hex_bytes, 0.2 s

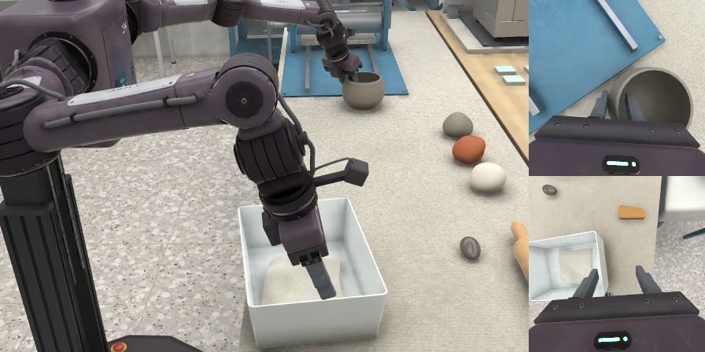R 54 505 663, 30 94 15, 6 14 -99, 68. L 239 670 1799, 35 88 31, 72 -4 -69, 30. Camera 721, -2 48 88, 100 5 0

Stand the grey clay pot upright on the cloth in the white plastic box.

8017FA7FE8008008016198178017CC7FF800801FF5
